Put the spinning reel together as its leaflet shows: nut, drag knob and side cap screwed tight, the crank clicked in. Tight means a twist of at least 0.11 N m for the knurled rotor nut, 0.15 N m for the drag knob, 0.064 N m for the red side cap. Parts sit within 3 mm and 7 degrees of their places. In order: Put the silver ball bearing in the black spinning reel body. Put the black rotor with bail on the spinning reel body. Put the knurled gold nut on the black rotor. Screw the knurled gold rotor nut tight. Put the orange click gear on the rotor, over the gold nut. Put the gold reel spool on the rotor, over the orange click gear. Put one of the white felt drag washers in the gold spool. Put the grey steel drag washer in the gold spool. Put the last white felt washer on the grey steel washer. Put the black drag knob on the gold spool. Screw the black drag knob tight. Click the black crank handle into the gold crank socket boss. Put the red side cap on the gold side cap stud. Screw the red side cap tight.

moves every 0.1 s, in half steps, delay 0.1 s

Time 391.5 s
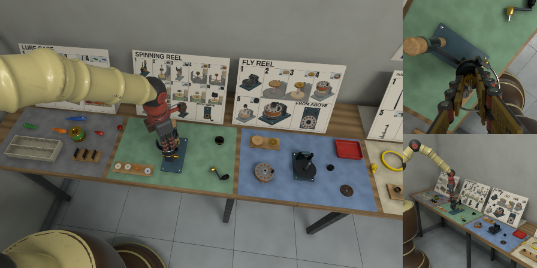C556 R462691366500600500551500414020e416552301

hold
R497504499500512500500
R497502499500528500500
R497502499500562500500
R497500499501594502500
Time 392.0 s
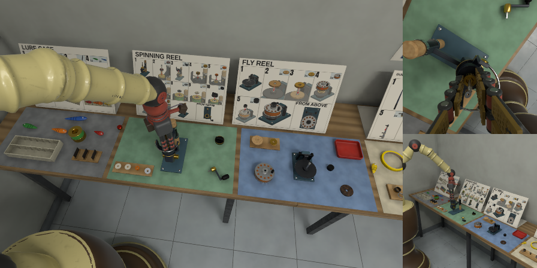C556 R462691366500600500543500410020e416552301

R497500499503610501500
R499500498502612499500
R499500498500612500500
R499500498501614502500
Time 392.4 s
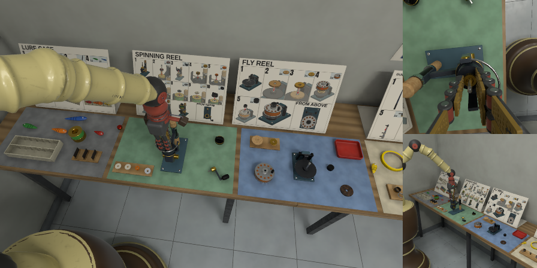C556 R462691366500600500472500404020e416552301

R499500498503614501500
R497500499502614499500
R497500499500614500500
R497500499501612502500
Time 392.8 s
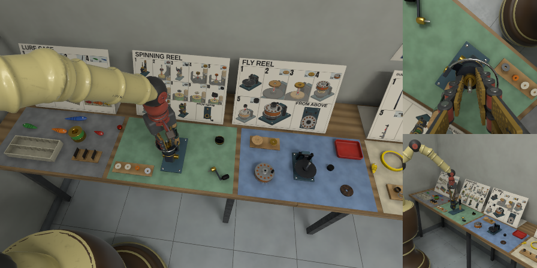C556 R462691366500600500411500454020e416552301

R497500499503612501500
R497500499503614501500
R497500499503614501500
R497500499501614502500
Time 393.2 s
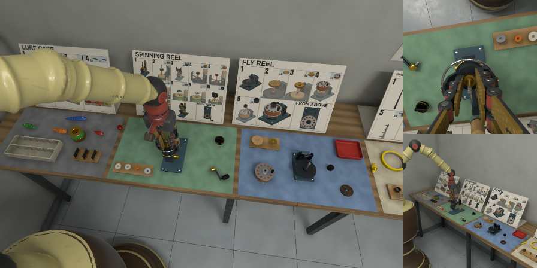C556 R462691366500600500406500533020e416552301

R497500499501612502500
R497500499503612501500
R497500497502614499500
R497500499503614501500
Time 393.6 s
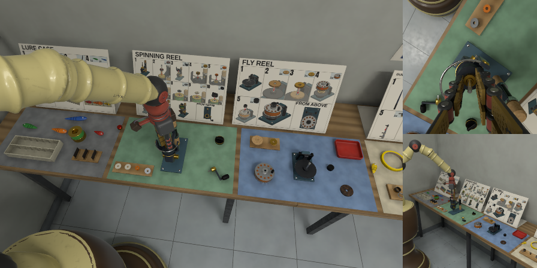C556 R463691366500600500458500591020e416552301

R497502499503614501500
R497502499503614501500
R496500499502614499500
R496500499502612499500
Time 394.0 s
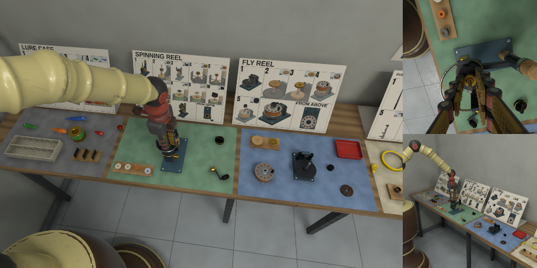C556 R463691366500600500538500593020e416553301

R496502499502612499500
R497502499503614501514
R498502501503614501505
R498500501502608499500
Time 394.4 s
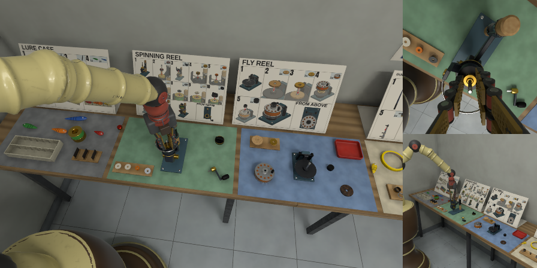C556 R462691366500600500593500536020e416553301

R498500501502580499500
R497494497502544499500
R496490495500508500500
R497490497500478500500
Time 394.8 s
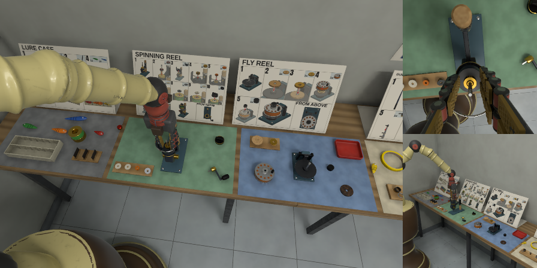C556 R462691366500600500598500480032e416553300

R499494498500440500500
R499498498500408500500
R499498498499392498500
R499496498499388498500
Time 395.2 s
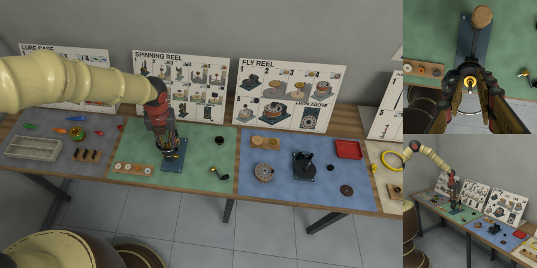C556 R462691366500600500598500517025e416552300

R497494497500386500500
R497496497500386500500
R499498498500388500500
R499498498499388498500
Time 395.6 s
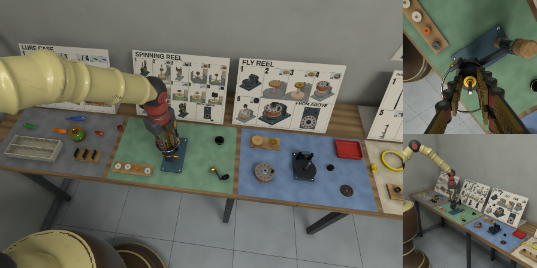C556 R462690366500600500554500584025e416552300

R499496498499388498500
R497496497500388500500
R499496496498388501500
R499496498499388498500
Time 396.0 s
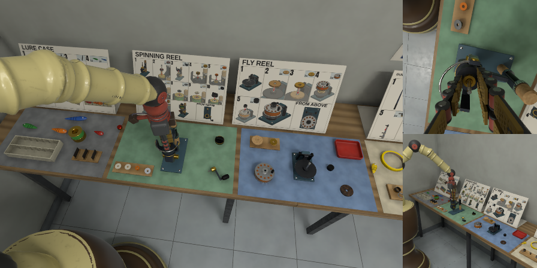C556 R462691366500600500476499597025e416552300

R500496500499388498500
R497496499500388500500
R499496498500388500500
R499498496500388500500
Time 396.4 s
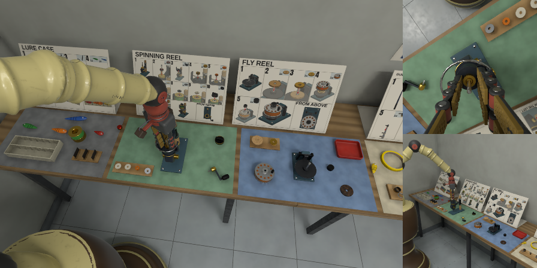C556 R462691366500600500413500549025e416553300

R499496496499388498500
R497496499499388498500
R497496499499388498500
R499498498500388500500
